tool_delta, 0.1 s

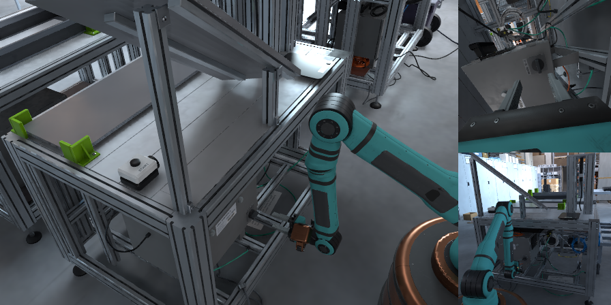R 124 1246 1084, -84 8 54, 4 100 -8, 54. Camera 1616, -3 63 78, 100 5 0

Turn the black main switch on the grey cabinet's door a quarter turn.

R498519506509500496500
